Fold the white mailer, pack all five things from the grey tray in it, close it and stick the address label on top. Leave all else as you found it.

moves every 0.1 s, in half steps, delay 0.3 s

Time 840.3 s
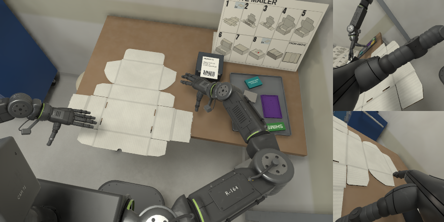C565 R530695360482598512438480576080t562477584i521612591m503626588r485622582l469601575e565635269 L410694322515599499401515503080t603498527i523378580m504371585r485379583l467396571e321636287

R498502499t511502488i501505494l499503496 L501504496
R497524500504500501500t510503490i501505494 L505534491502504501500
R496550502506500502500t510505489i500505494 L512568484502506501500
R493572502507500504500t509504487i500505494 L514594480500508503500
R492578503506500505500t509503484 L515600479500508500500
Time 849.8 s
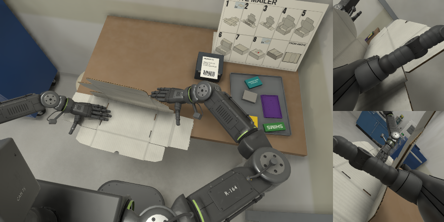C565 R504691338483599505405483525080t603501526i527627572m503629585r485622582l467605570e565636268 L417720340519598499402519509080t603498527i523376578m504366579r483375577l468397571e335653302

R492554469499506502500i488494509 Li499512513r505498498
R495550485500506500500i487491511 Li499510511r504502502
R495546493500506500500i487492508 Lr500505506
R497534497i491496502 Li499511511m498513514r497504506
R498522499i499501498 Lr495505507
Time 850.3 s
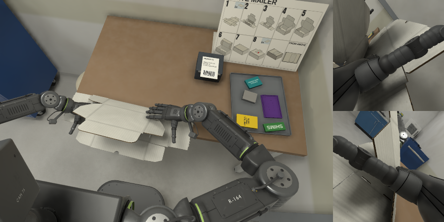C565 R502701328483598505406482529080t603501526i520620583m504629585r485622582l467605570e567639261 L417720340519598499402519509080t603498527i523377578m504367580r488374576l468397571e335653302

Ri510502497 Li500511511m498513514r493508509
Ri512499500 Li500510511r492508508
Ri512496504 Li501509510m499513514r491505505
Ri512493509 Lm499513514r493505505
Ri512495507 Li501510511r497505504
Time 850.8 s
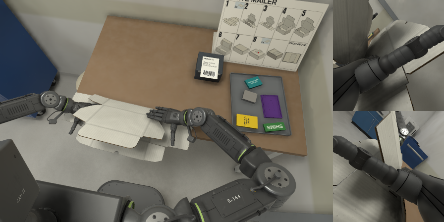C565 R501705328482598506407481531080t603501526i516623577m503629585r485622582l467605570e567641261 L418719340520598499402520510080t603498527i522378580m503368582r484377580l468397571e335653302

Ri512495506 Li500512512r502502502
Ri512494506 Li500511511r506502503
R496506499i510493507 Li499508508r511505506
R496510499i505493508 Li498507508m497513514r512507508
R496514499i500492509 Li497508508m495513514r511509508
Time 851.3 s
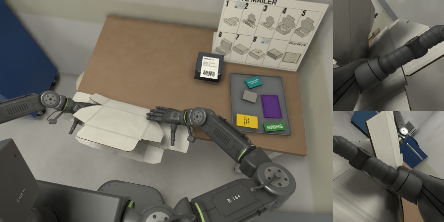C565 R501705328482598506407481532080t603501526i526622579m504629585r485622582l467605570e567640261 L417719340520598499402520509080t603498527i524378580m505368582r482377579l468397571e335653302

R496514499i496492509 Li496508508m494513514r506509509
R496514499i493495505 Li495506506m492513513r501510510
R496514502i493497503 Li494508508m492511512r496510510
R499514502i495497503 Li495509509m492511511r492512511
R499514502i501493508 Li496510510r491513512
